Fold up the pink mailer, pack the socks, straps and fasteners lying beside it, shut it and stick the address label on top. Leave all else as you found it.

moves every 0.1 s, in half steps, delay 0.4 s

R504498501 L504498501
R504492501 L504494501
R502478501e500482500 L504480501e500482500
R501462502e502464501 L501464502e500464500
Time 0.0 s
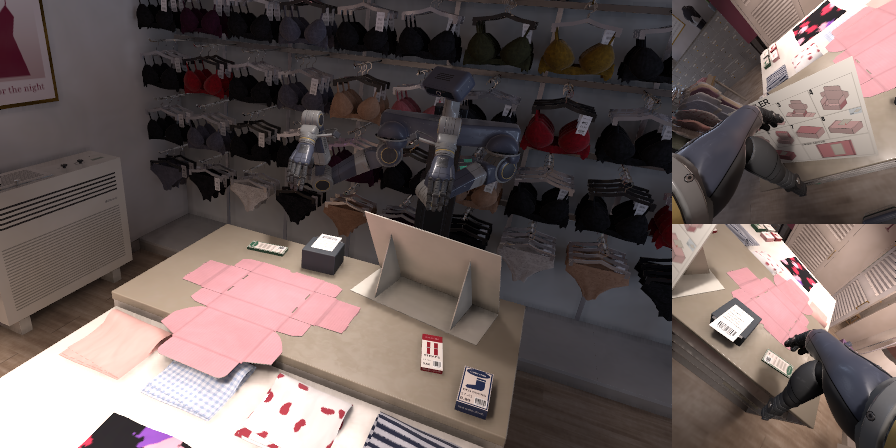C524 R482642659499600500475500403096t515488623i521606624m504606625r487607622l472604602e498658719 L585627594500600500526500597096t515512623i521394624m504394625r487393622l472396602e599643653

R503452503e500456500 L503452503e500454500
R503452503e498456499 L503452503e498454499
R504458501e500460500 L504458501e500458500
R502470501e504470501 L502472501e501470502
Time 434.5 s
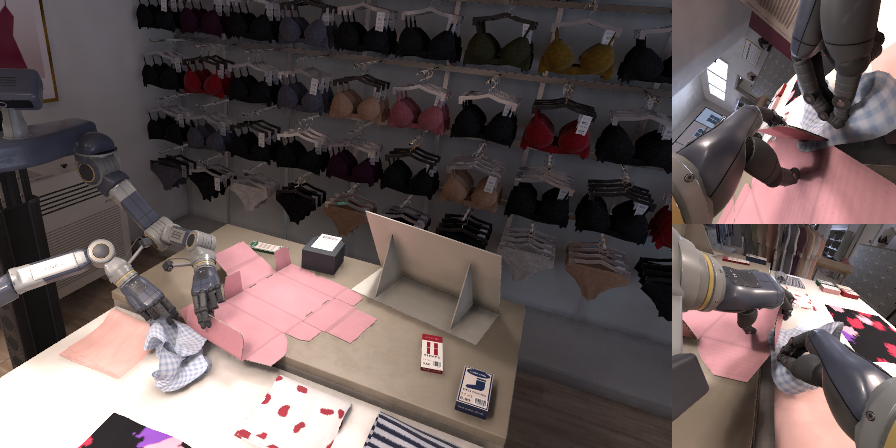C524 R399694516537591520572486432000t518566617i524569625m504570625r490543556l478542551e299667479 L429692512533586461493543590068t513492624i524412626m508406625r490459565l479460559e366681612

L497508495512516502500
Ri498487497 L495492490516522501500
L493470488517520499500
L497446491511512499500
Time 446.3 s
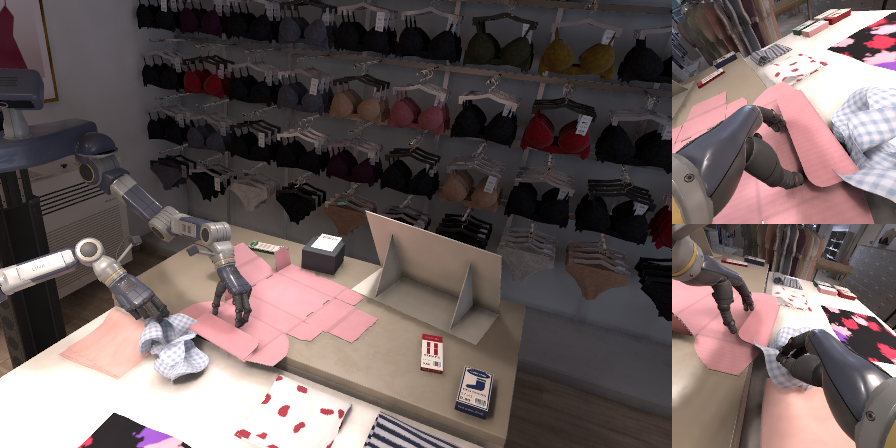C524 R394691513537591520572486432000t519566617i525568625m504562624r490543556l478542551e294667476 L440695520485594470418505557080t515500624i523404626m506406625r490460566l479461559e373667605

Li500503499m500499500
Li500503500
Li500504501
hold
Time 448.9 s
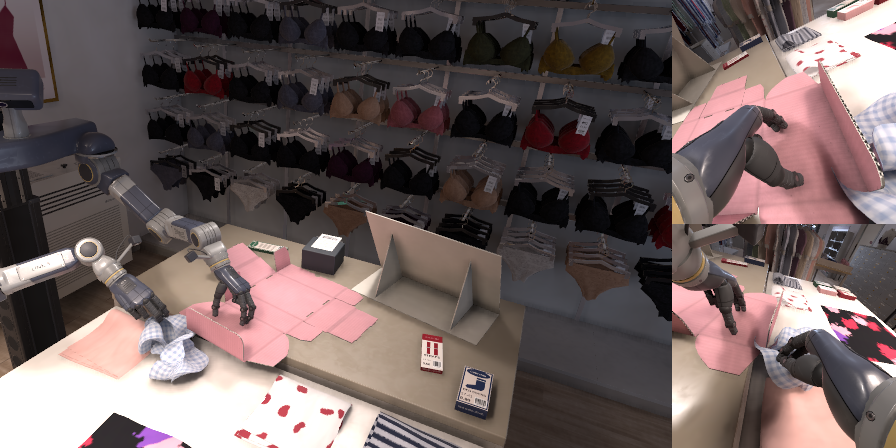C524 R394691513537591520572486432000t519566617i525568625m504562624r490543556l478542551e294667476 L442696522494596473407504536077t515501624i524410626m506407625r491460561l479461555e372669604

R496484513 Lt500498500i500498499m500499500r500499501l500500501
R493484515 Li500498500r500499502l500500502
R492486514 Lt500498500i500498500r500500503l500501503
R490486514 Lr500500503
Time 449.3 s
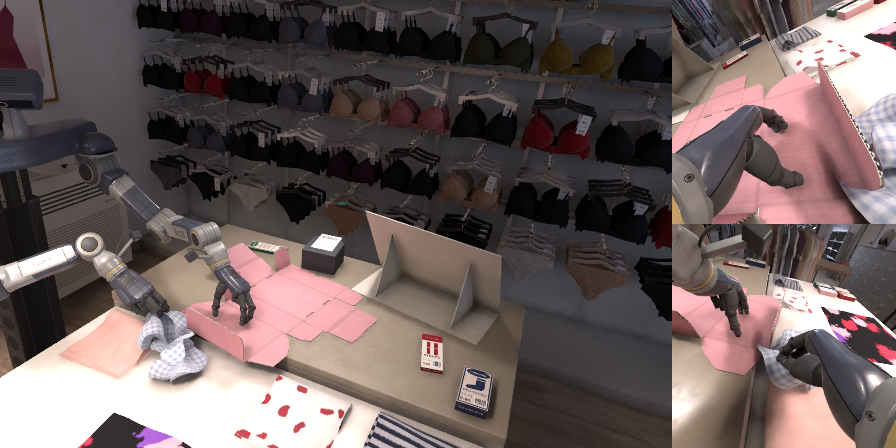C524 R394688515537591520572486432000t519566617i525568625m504562624r490543556l478542551e295666476 L442696522493596473407504536076t515500625i524410626m506409625r490460559l479460553e372669603

R490484512 Lt500498500m500498501l501501502
R488482513 Lr500500502
R485482514 Lm499497501l500500501
R488484511 Lt501496501l500500501
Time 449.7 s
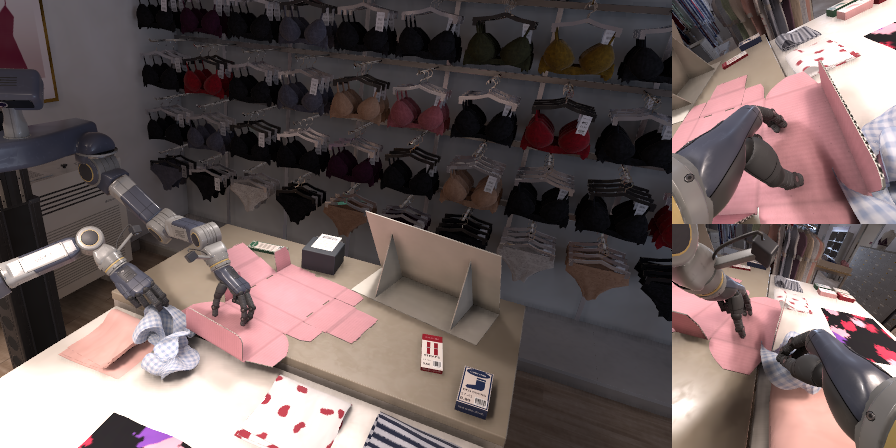C524 R393686518536591520572486432000t519566617i525568625m504562624r490543556l478542551e297664476 L442696522493596473407503536079t515502624i524407625m507409624r490459561l478460556e372669603

Lr500500501
hold
Ll500500501
hold
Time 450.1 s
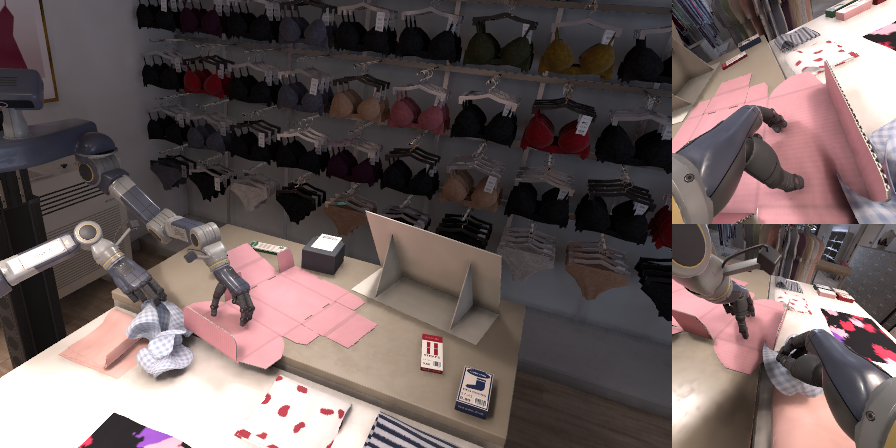C524 R391683520536591520572486432000t519566617i525569625m504562624r490543556l478542551e298664476 L441696522493596473407504536081t514504624i524407625m508409625r491459564l479461558e371669604

hold
hold
hold
R497502495
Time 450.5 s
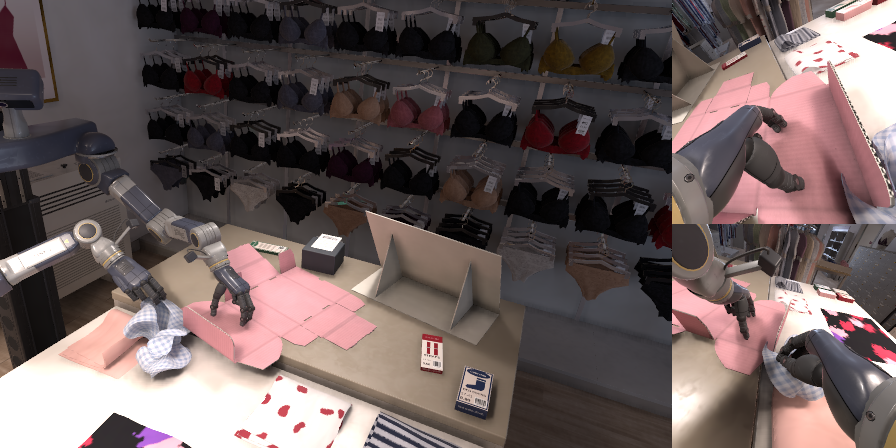C524 R390683521536591520572486432000t519566617i525569625m504562624r490543556l478542551e298663476 L441696522493596473407504536083t515505624i524407625m508409625r491459565l478461559e371669604

R499508489
R502512486
R503514484e491500495
R505514483
R505514483
R503516484
R501514484
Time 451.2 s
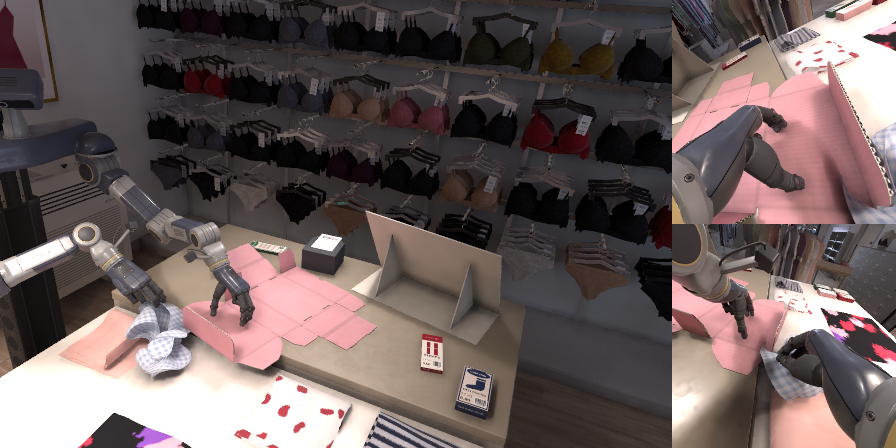C524 R391684519536591520572486432000t519566617i525569625m504562624r490543556l478542551e296665476 L441696522493596472407504536082t515505624i524407625m508409625r491459565l478461559e371669604

R501512482
R501512482
R502512480
R500510479
